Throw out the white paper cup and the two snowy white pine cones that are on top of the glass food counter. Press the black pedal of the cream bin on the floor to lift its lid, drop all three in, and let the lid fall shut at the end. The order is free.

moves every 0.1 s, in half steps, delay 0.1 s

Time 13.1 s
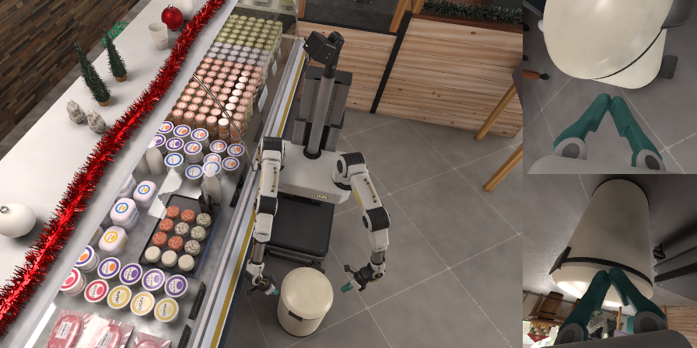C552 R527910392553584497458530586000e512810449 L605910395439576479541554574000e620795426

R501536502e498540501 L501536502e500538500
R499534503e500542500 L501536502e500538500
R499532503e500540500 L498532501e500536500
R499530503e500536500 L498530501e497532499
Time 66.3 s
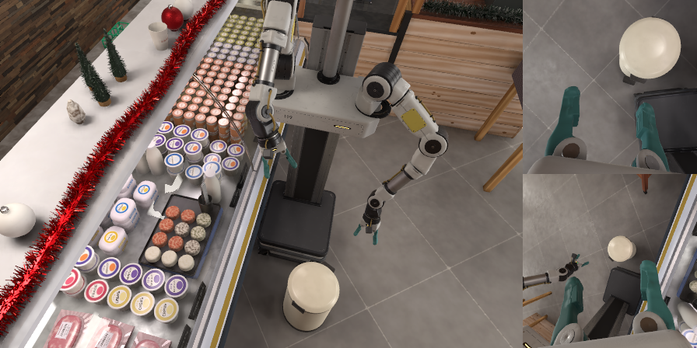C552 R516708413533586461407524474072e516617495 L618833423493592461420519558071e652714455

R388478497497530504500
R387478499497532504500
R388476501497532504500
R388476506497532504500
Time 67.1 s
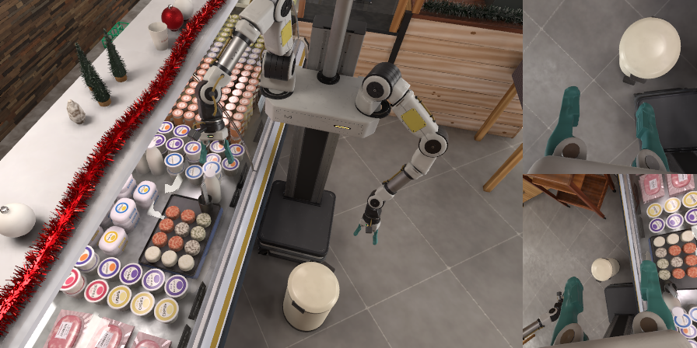C552 R468698414508585447404521519072e510617494 L618833423493592461420519558071e652714456

R393468521498532505500
R393468526497534506500
R392468529497534506500
R394466532498534508500
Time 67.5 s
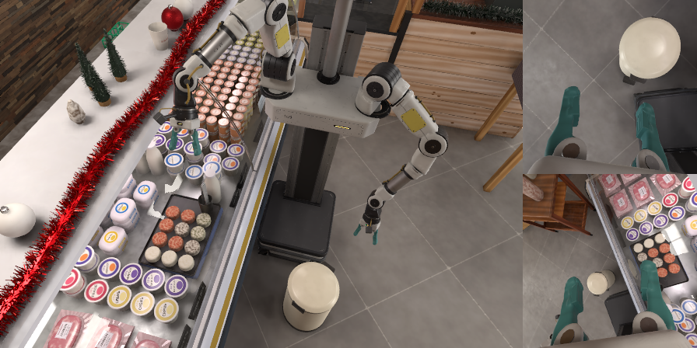C552 R448692418494584446409518538072e506618492 L618833423493592461420519558071e652714456

R396464536498534508500
R398462539498536508500
R402462542499536510500
R402462546499538510500
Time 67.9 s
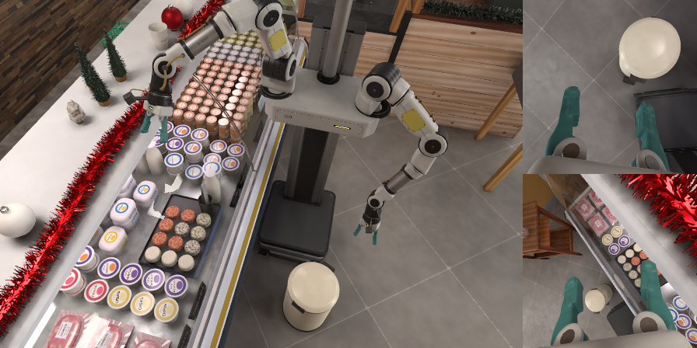C552 R422684426475582450423514562072e502620489 L618833423493592461420519558071e652714456

R406462549500538509500
R410464548501538511500
R415468548501538511500
R420472550501538511500
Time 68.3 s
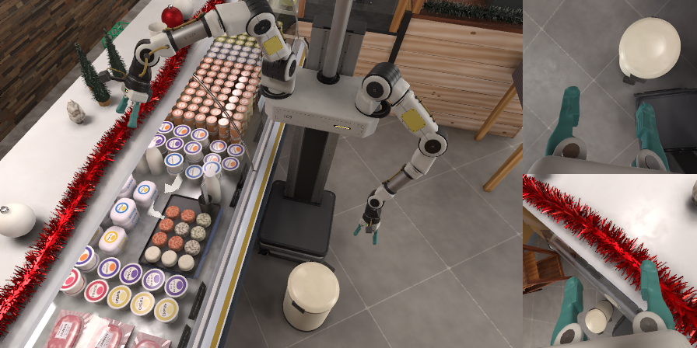C552 R403677436457581459442510581072e498623486 L618833423493592461420519558071e652714456

R425474549501538511500
R430478546502538512500
R433484545502538512500
R438490542502538512500
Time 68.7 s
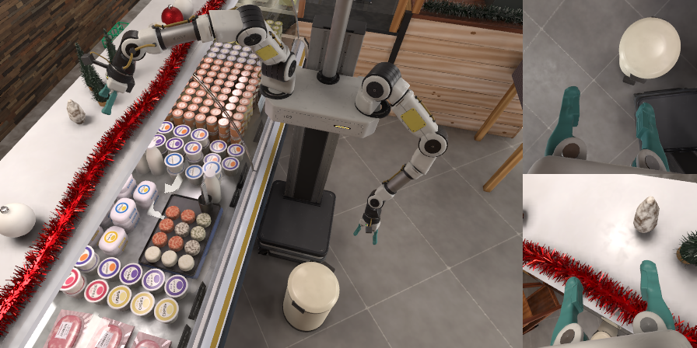C552 R386672446442577475466505594072e493628480 L618833423493592461420519558071e652714456

R445496538504536511500
R454504528503532510500
R462510522503528510500e480544465
R470512517502522508500e485542469
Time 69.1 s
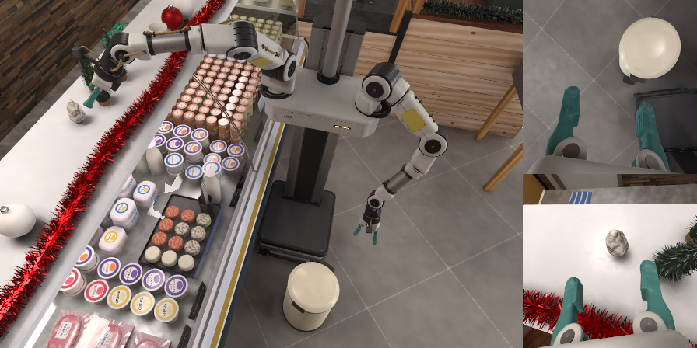C552 R375672453433573493490501600072e487636474 L618833423493592461420519558071e652714456

R480508509501516506500e489534476
R491504505500510504500
R499500503
hold
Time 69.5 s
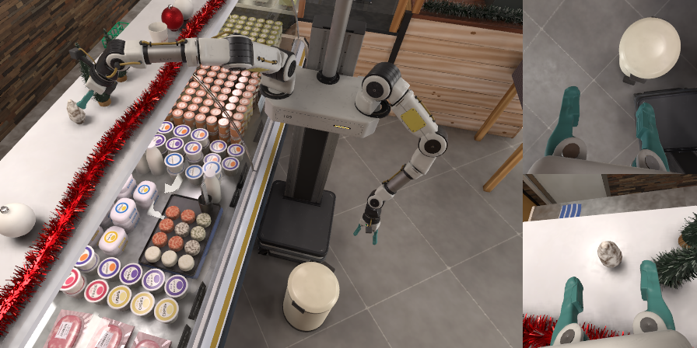C552 R371674455430571500501500600072e485642470 L618833423493592461420519558071e652714456

hold
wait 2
R502498503
R503498505
hold
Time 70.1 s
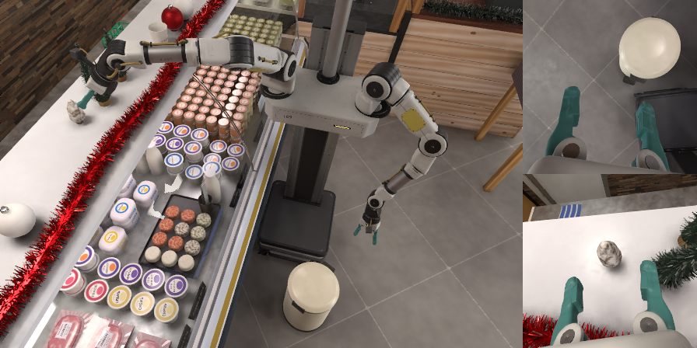C552 R371674455429571500501500600072e485642469 L618833423493592461420519558071e652714456

hold
hold
R488510500
R476524498
R462540498501498497500
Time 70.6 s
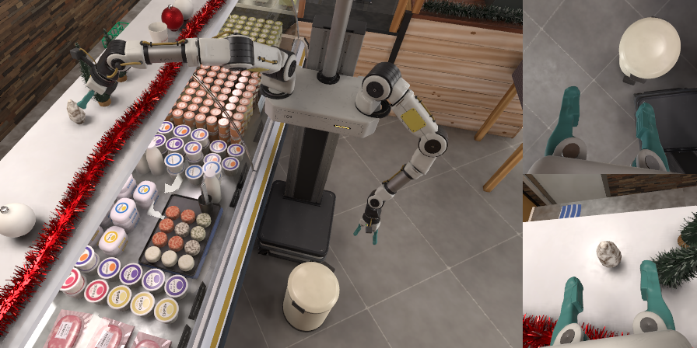C552 R371675455429571500501500600072e484643469 L618833423493592461420519558071e652714456

R455546498
R459542500
R467534503
R478522501
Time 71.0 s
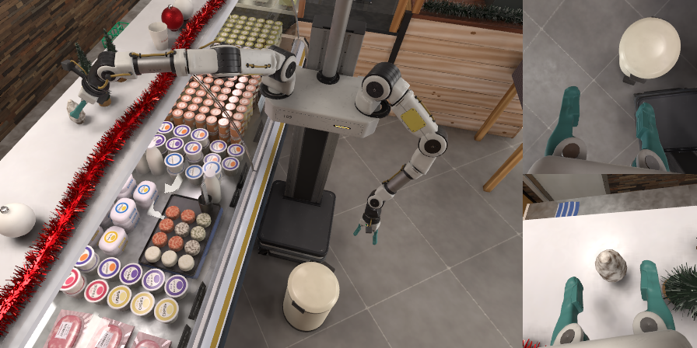C552 R362684454431572501500499600072e474652471 L618833423493592461420519558071e652714456

R483516503
R488512502
R490510503
hold
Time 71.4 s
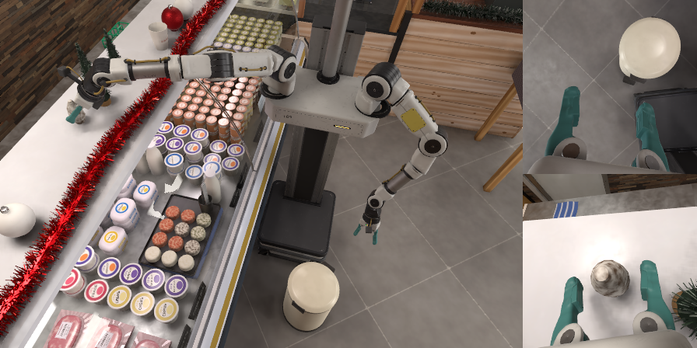C552 R357688454431572500500500600072e469657474 L618833423493592461420519558071e652714456

hold
hold
hold
hold
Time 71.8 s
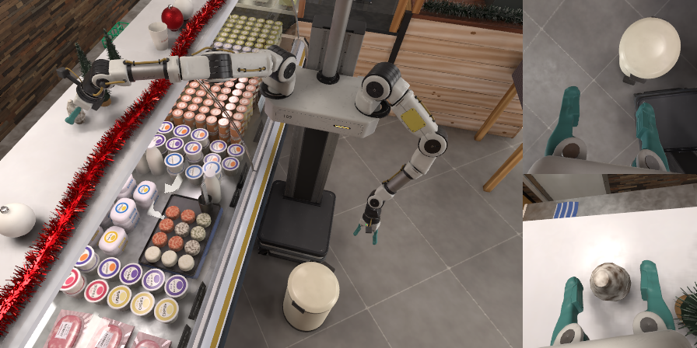C552 R357689454430572500500500600072e469658474 L618833423493592461420519558071e652714456

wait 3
R503496501500500500460
R503496501500500500460
R504498503500500500460
hold
hold
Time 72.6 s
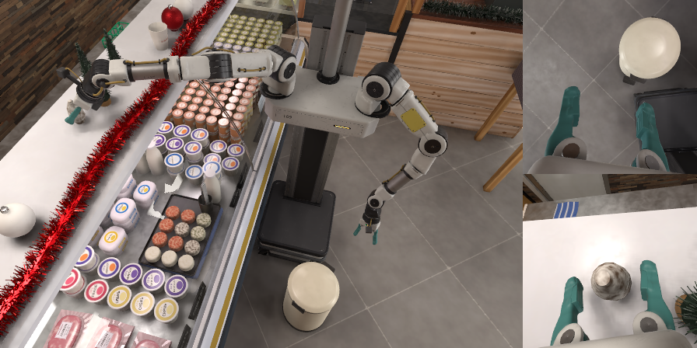C552 R357689454430572500500500600072e469658474 L618833423493592461420519558071e652714456

R501498502500500500460
R501498502500500500460
R502498503500500500490
R504490503500500500490
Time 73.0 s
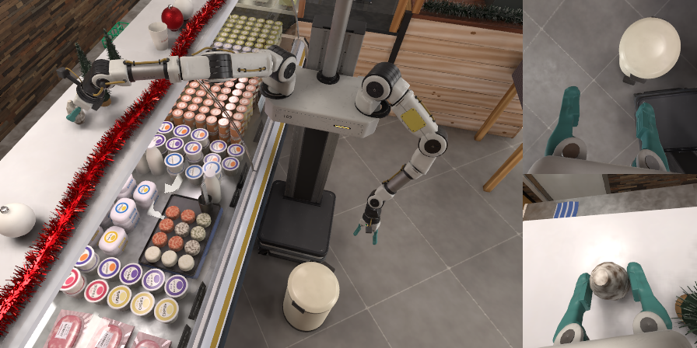C552 R357689454430572500500500600043e469658474 L618833423493592461420519558071e652714456

R506478503500500500490
R511462503
R517448502
R526436501
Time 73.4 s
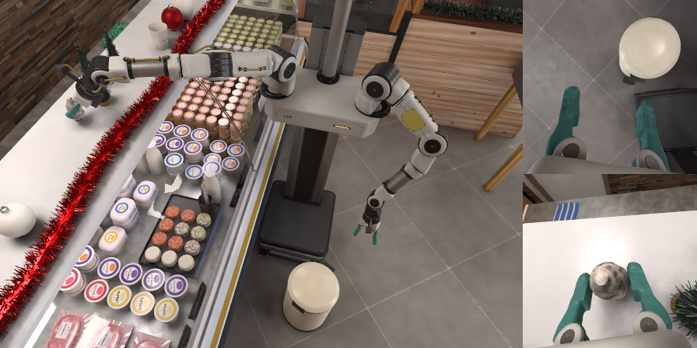C552 R357685454431572500500499600043e469656474 L618833423493592461420519558071e652714456

R538428502
R545430502
R542442501
R531462501
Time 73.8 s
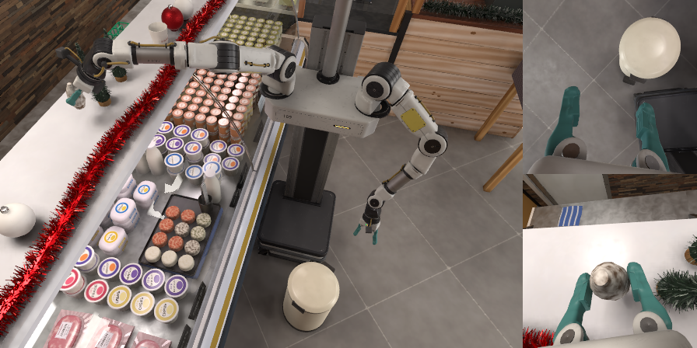C552 R364671454430572500500500600043e476648473 L618833423493592461420519558071e652714456

R515482503
hold
hold
hold
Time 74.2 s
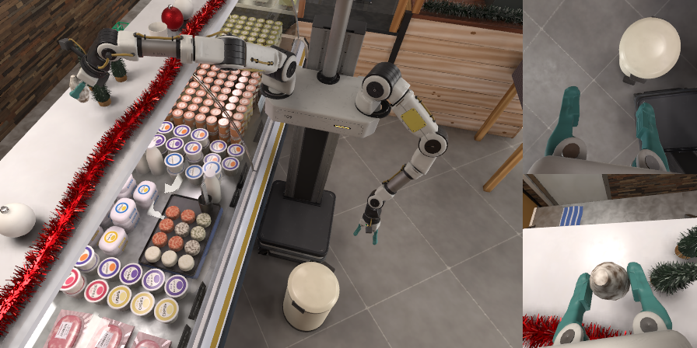C552 R368666454430572500500499600043e479645472 L618833423493592461420519558071e652714456

hold
R523498485498492497500
R546500467497482490500
R570502454497474486500
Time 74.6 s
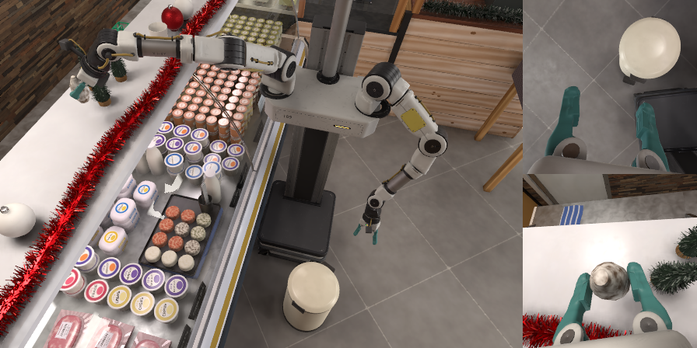C552 R369667453431573498498500600043e480644472 L618833423493592461420519558071e652714456

R584504446496468481500e550458506
R592508443496466481500e549456514
R593508445496464481500
R594512447496464484500
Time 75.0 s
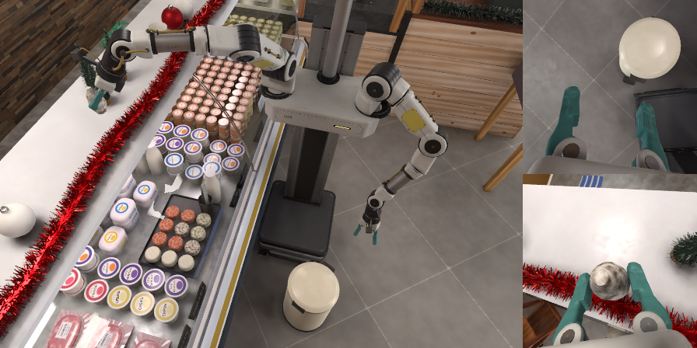C552 R386668441442579483476504597043e491635473 L618833423493592461420519558071e652714455

R597514448494464485500
R600518450494462485500
R602522454496462484500
R603524458497462486500
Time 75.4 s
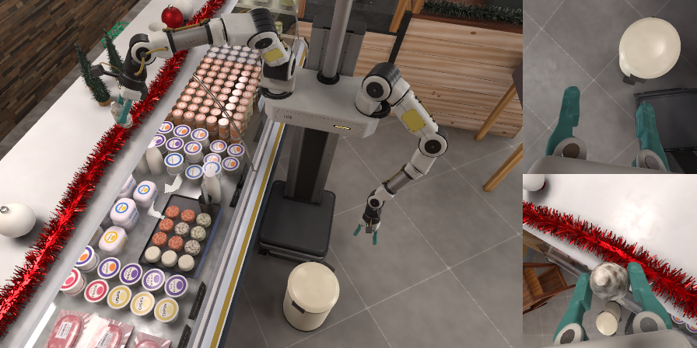C552 R406671430457584466452511587043e501627477 L618833423493592461420519558071e652714455

R604526460495462487500
R607528462495462487500
R609530466496464489500
R610530470497464490500
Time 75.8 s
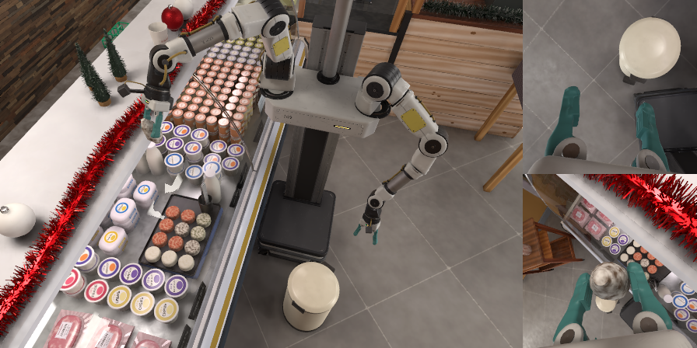C552 R428677421476585454432519571043e508622484 L618833423493592461420519558071e652714455

R610530475497464490500
R612532478497464490500
R612532483497464490500
R609530486498466492500
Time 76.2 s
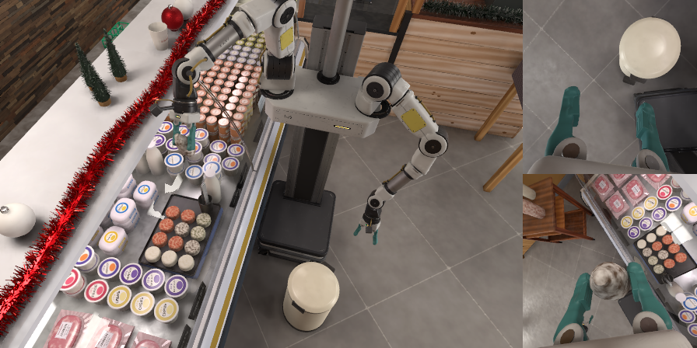C552 R452684415494585448417525550043e512618491 L618833423493592461420519558071e652714455

R611530490499466494500
R613530493499466494500
R611530497499468494500
R611532502500468496500
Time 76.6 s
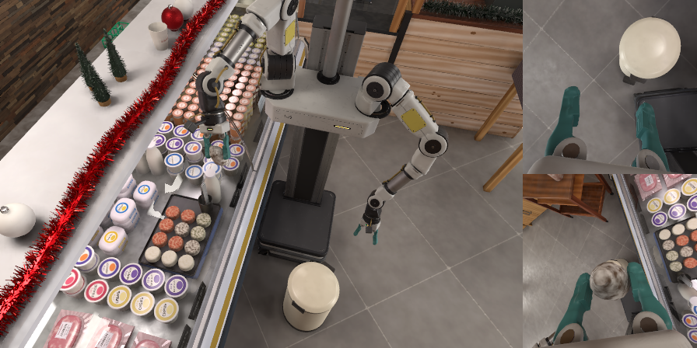C552 R475691412511584447409529528043e514616496 L618833423493592461420519558071e652714455

R612530503501468497500
R612530508501468497500
R612528511499470498500
R611528513500470500500
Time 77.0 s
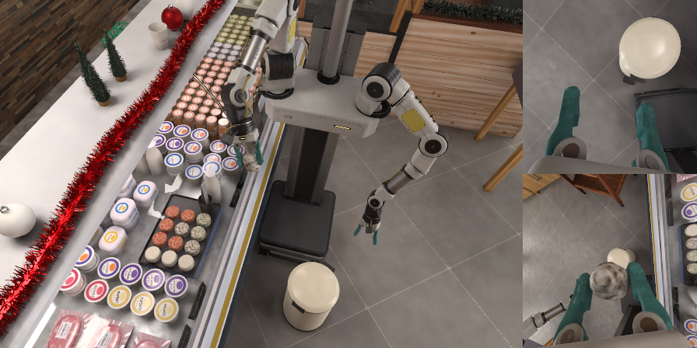C552 R499698412524584452405531507043e516616498 L618833423493592461420519558071e652714455

R611528518501470502500
R609528521501470502500
R607528522499470503500
R592526521499474503500
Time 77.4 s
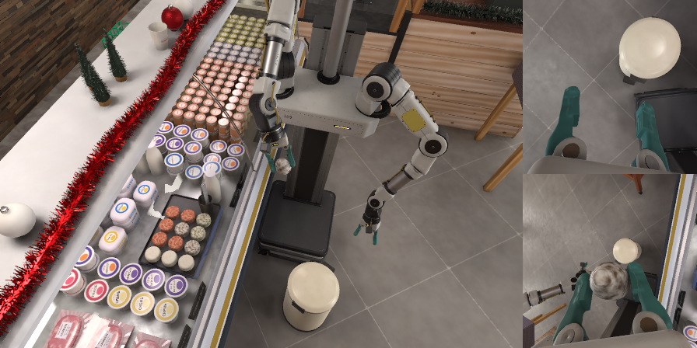C552 R523705415533585458406530486043e519615499 L618833423493592461420519558071e652714455

R576524521499480503500
R561518518499484503500
R543512515501488502500
R522506511501494502500
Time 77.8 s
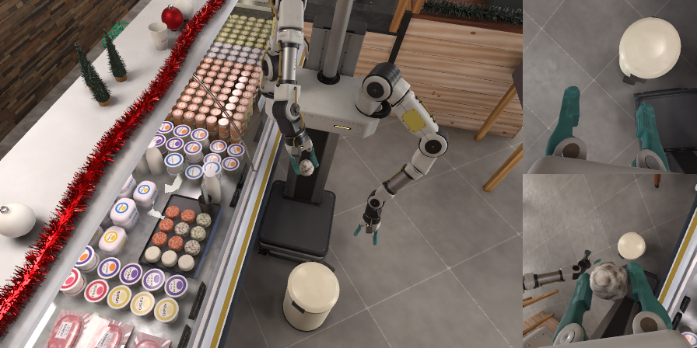C552 R541710419537585464408527471043e522616498 L618833423493592461420519558071e652714455

hold
hold
R497498502
hold
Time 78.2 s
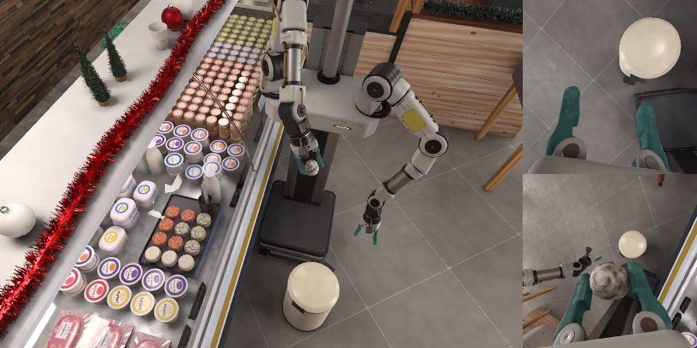C552 R544711420537586465409527468043e522616498 L618833423493592461420519558071e652714455

hold
R497500502
R495500503
hold
hold
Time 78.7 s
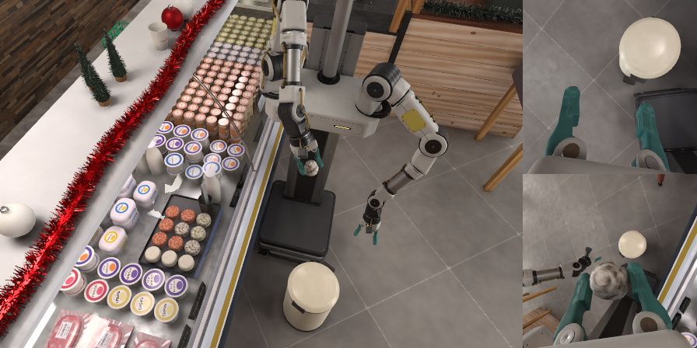C552 R543712419537586465409527468043e522616497 L618833423493592461420519558071e652714455

hold
R499500503 L498500501
R499504503 L498504501
R497510504e500512500 L498510501e500512500
R497518504e498522501 L501518502e503520501
R497526504e498530501 L501524502e503528501
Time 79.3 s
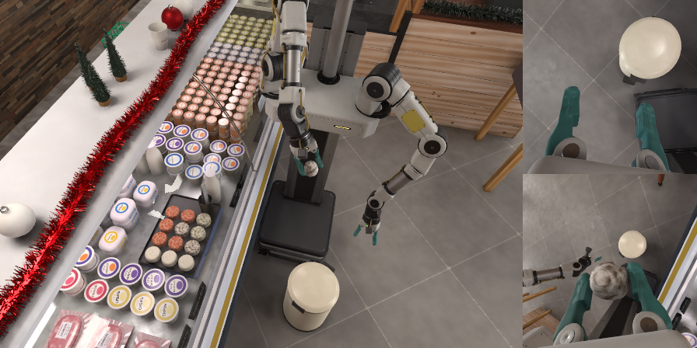C552 R543713419537586465409527468043e523617497 L618835423493592461420519558071e651716455

R498532501e500536500 L499530503e502534499
R499538503e500542500 L498538501e500540500
R499544503e501544497 L498544501e498546501
R497550504e503544494 L498550501e496550500
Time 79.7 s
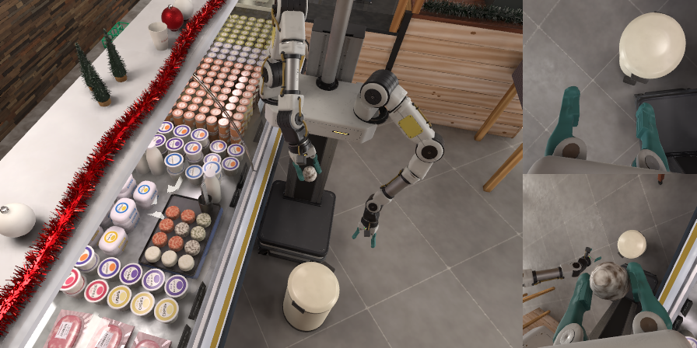C552 R543720419537586465409527468043e522624497 L618842423493592461420519558071e651723456

R497550504e502544492 L499550503e496550500
R499542503e501542497 L499542503e498544501
R499538503e500540500 L500536500e500540500
R499538503e500542500 L500538500e500540500
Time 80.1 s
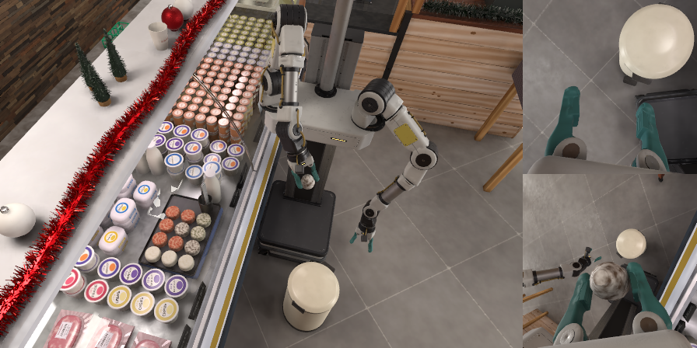C552 R543731419537586465409527468043e523633496 L618852423493592461420519558071e651733456

R497538502e500542500 L499540503e500542500
R497540502e500542500 L499540503e500542500
R499540503e500542500 L498538501e500540500
R499536503e498540501 L500536500e502538499
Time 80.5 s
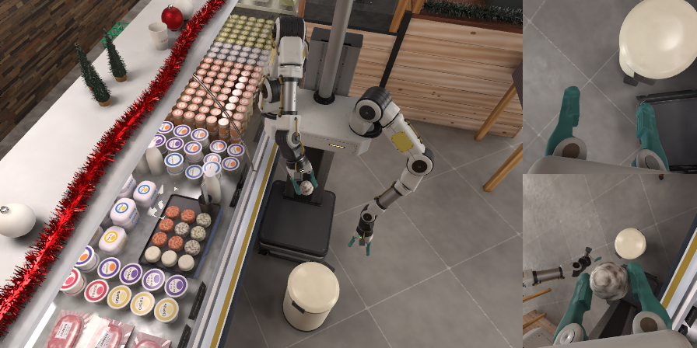C552 R543740419537586465409527468043e523642496 L618861423493592461420519558071e651742456

R499538503e500540500 L501540502e500542500
R499540503e500542500 L499540503e500542500
R499540503e500542500 L498538501e502540499
R497540504e500542500 L500540500e500542500
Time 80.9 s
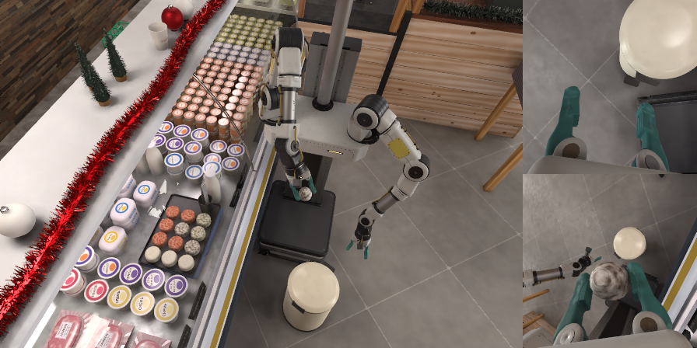C552 R543747419537586465409527468043e523651496 L618869423493592461420519558071e651751456

R497540504e500542500 L498540501e500542500
R499540503e500542500 L499538503e500542500
R498538501e500542500 L501538502e502540499
R498538501e498542501 L500538500e502540499
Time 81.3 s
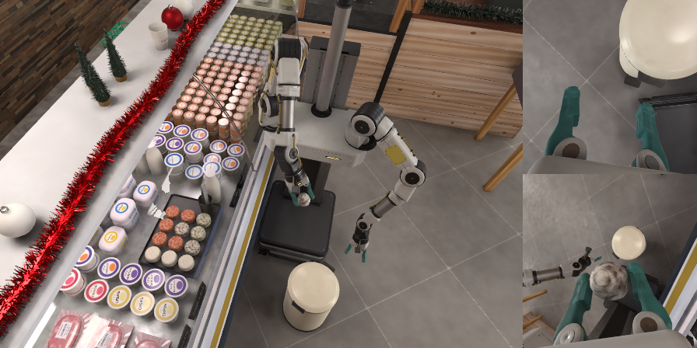C552 R543757420537586465409527468043e523660496 L618879423493592461420519558071e651760456

R499540503e500542500 L498540501e500542500
R499540503e500542500 L498540501e500542500
R499542503e501542497 L499542503e498544501
R497540504e500542500 L498540501e500542500
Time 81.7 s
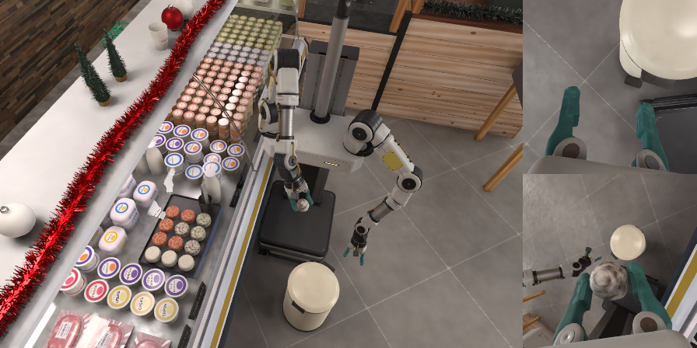C552 R543766419537586465409527468043e523669496 L618888423493592461420519558071e651769456

R497538504e499542503 L498538501e502540499
R499538503e500542500 L500538500e502540499
R498542501e501542497 L501542502e500542500
R498542501e501542497 L499540503e500542500
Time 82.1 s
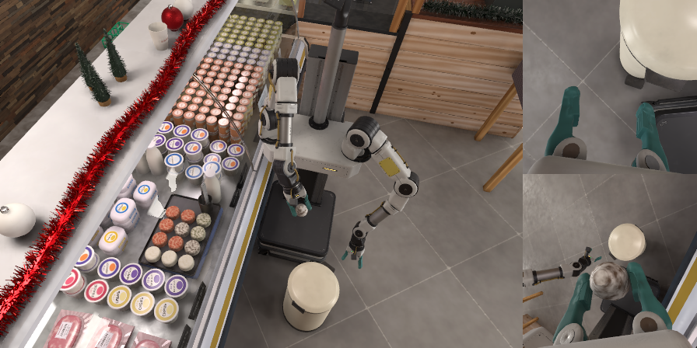C552 R543775420537586465409527468043e523678496 L618897423493592461420519558071e651778456

R499540503e500542500 L498540501e500542500
R499538503e498542501 L500538500e500540500
R499540503e500542500 L500540500e500542500
R499538503e500542500 L501538502e502540499
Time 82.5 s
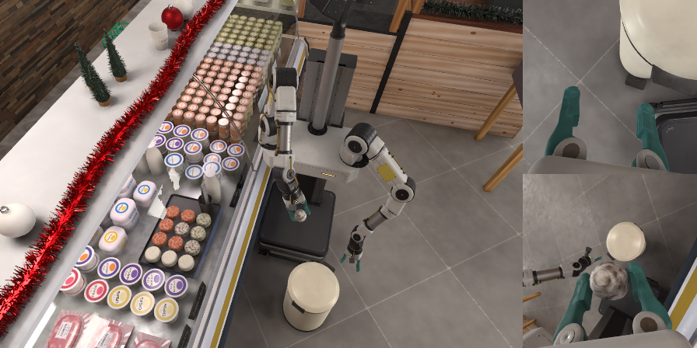C552 R543784420537586465409527468043e523687496 L618906423493592461420519558071e651787456

R499538503e500542500 L498538501e500540500
R497540502e500542500 L498538501e500542500
R498540501e500542500 L498540501e500542500
R499540503e500542500 L501540502e500542500
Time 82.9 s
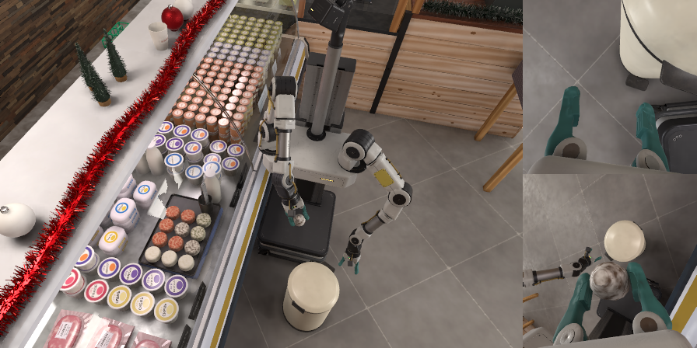C552 R543793420537586465409527468043e523696496 L618915423493592461420519558071e651795456

R499536503e499540503 L501536502e502538499
R499530503e497540506 L500530500e503532498
R498522501e497534506 L498522501e505526497
R498516501e499522503 L498516501e504518500
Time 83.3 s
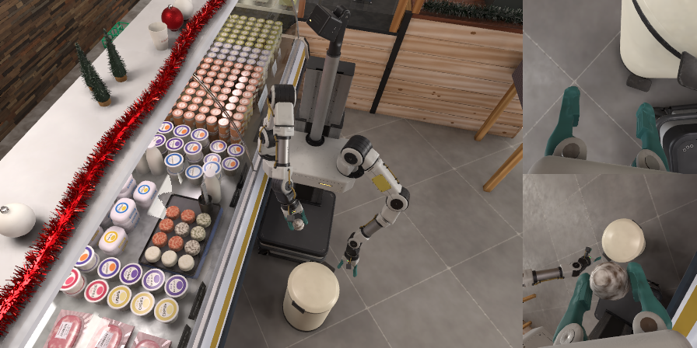C552 R543801420537586465409527468043e523705497 L618923423493592461420519558071e651804456

R499510503e500512500 Le501512502
L500502500
L500500500
hold
